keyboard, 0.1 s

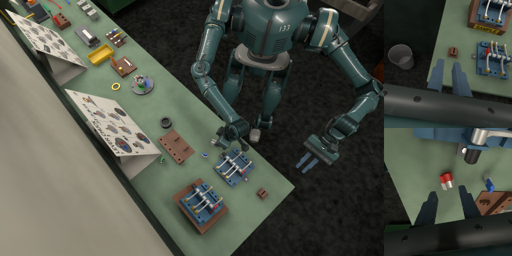R 51 998 419, -33 93 18, -48 0 -88, 38. L 351 882 250, -58 64 -51, -66 0 75, 16. Base. Camera 1062, -7 90 44, 100 7 0

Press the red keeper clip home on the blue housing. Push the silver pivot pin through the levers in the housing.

-
